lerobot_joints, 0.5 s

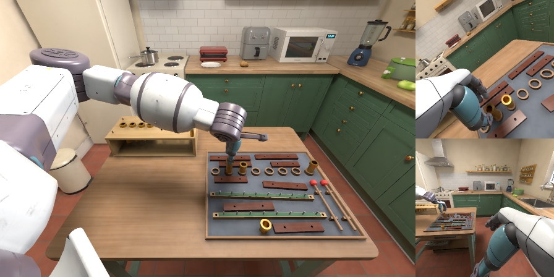R joints 14 58 64 111 116 -102 3, 401 -551 1152, -7 55 -83, 92 35 15, 119, tips 21 -13 152, 30 130 154, 6 130 155. L joints 128 65 -111 130 48 -84 103, 637 299 912, 0 0 -100, -85 -53 0, 37, tips 21 -29 153, 33 -86 154, 9 -86 154. Torso joints 406. Base. Head 40 38. Camera 212 56 1370, 60 51 -61, 65 -76 0
{"right_j1.pos": 13.5, "right_j2.pos": 57.9, "right_j3.pos": 64.0, "right_j4.pos": 111.3, "right_j5.pos": 116.2, "right_j6.pos": -101.5, "right_j7.pos": 3.3, "right_grip.pos": 100, "right_thumb_x.pos": 21.3, "right_thumb_y.pos": -13.5, "right_thumb_z.pos": 151.9, "right_index_x.pos": 29.9, "right_index_y.pos": 129.6, "right_index_z.pos": 153.6, "right_middle_x.pos": 5.8, "right_middle_y.pos": 130.3, "right_middle_z.pos": 154.5, "left_j1.pos": 128.5, "left_j2.pos": 64.8, "left_j3.pos": -110.7, "left_j4.pos": 129.7, "left_j5.pos": 47.8, "left_j6.pos": -84.4, "left_j7.pos": 102.7, "left_grip.pos": 31, "left_thumb_x.pos": 21.2, "left_thumb_y.pos": -29.3, "left_thumb_z.pos": 153.1, "left_index_x.pos": 33.5, "left_index_y.pos": -86.1, "left_index_z.pos": 154.4, "left_middle_x.pos": 9.3, "left_middle_y.pos": -86.5, "left_middle_z.pos": 154.3, "t1.pos": 406.1, "forward.pos": 0.0, "left.pos": 0.0, "turn_left.pos": 0.0, "pan.pos": 40.4, "tilt.pos": 37.9}

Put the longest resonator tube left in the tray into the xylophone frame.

{"right_j1.pos": 13.5, "right_j2.pos": 57.9, "right_j3.pos": 64.0, "right_j4.pos": 111.3, "right_j5.pos": 116.2, "right_j6.pos": -101.5, "right_j7.pos": 3.3, "right_grip.pos": 100, "right_thumb_x.pos": 21.3, "right_thumb_y.pos": -13.4, "right_thumb_z.pos": 152.0, "right_index_x.pos": 30.0, "right_index_y.pos": 129.5, "right_index_z.pos": 153.6, "right_middle_x.pos": 5.7, "right_middle_y.pos": 130.2, "right_middle_z.pos": 154.5, "left_j1.pos": 126.1, "left_j2.pos": 64.3, "left_j3.pos": -111.2, "left_j4.pos": 129.3, "left_j5.pos": 45.4, "left_j6.pos": -83.6, "left_j7.pos": 104.0, "left_grip.pos": 30, "left_thumb_x.pos": 21.1, "left_thumb_y.pos": -29.3, "left_thumb_z.pos": 153.0, "left_index_x.pos": 33.7, "left_index_y.pos": -86.5, "left_index_z.pos": 154.2, "left_middle_x.pos": 9.3, "left_middle_y.pos": -86.3, "left_middle_z.pos": 154.3, "t1.pos": 406.0, "forward.pos": 0.0, "left.pos": -0.1, "turn_left.pos": 0.0, "pan.pos": 40.4, "tilt.pos": 37.9}
